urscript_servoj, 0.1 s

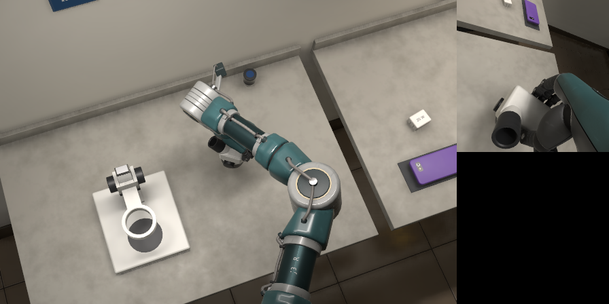R joints 87 26 -103 69 78 -101 153, 610 -184 995, 5 12 -99, -32 -94 -13, 50, tips 16 16 124, 20 81 126, 4 81 125, -12 80 122, -27 78 109. Torso joints 807. Base. Camera 70 -77 2373, 35 -6 -94, -9 -100 3
servoj([1.5177, 0.4553, -1.8058, 1.2054, 1.3644, -1.7660, 2.6657])
rq_move(121)
set_thumb([0.016, 0.016, 0.124])
set_index([0.020, 0.081, 0.126])
set_middle([0.004, 0.081, 0.125])
set_ring([-0.012, 0.080, 0.122])
set_little([-0.027, 0.078, 0.109])
set_torso([0.807])
set_base([0.000, 0.000, 0.0000])

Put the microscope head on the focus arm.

servoj([1.5717, 0.4837, -1.8262, 1.3421, 1.3482, -1.7605, 2.6036])
rq_move(161)
set_thumb([0.016, 0.057, 0.110])
set_index([0.020, 0.058, 0.121])
set_middle([0.004, 0.068, 0.123])
set_ring([-0.012, 0.076, 0.121])
set_little([-0.027, 0.076, 0.109])
set_torso([0.809])
set_base([0.000, 0.000, 0.0001])
